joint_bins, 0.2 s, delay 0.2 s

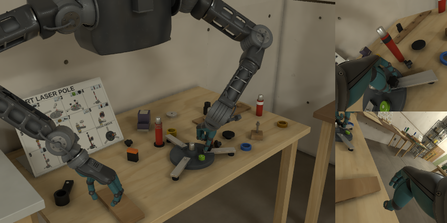R joints -20 82 -35 121 30 -14 22, 299 -308 122, 0 0 -100, 75 67 0, 48, tips 15 15 124, 21 78 126, 4 78 125, -12 79 121. L joints 48 45 -106 105 75 -80 -130, 202 219 50, 0 0 -100, 96 -28 0, 6, tips -3 -32 124, 31 -62 125, 7 -45 70, -10 -42 62. Torso joints 449. Base. Camera 1099 -698 805, -71 56 -42, 63 78 -2

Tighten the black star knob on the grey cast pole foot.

128 128 128 128 128 128 128 127 128 128 128 128 128 128 128 128 128 128 128 128 128 128 128 128 128 128 128 51 137 133 128 120 123 128 128 128 128 128 128 128 128 128 128 128
